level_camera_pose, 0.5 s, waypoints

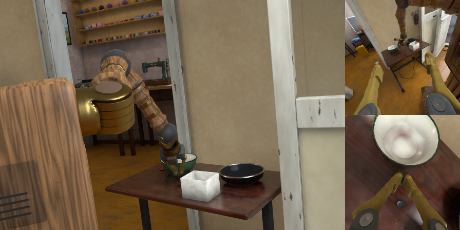R -28 425 1383, 11 82 56, 99 -3 -15, 4. L -530 145 1054, 88 22 42, 44 -3 -90, 100. Camera 1045, -2 15 99, 99 12 0
R493606596511582556599497485004 L367536514588522542544497410100

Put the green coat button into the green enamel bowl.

R493601596511583555599497485003
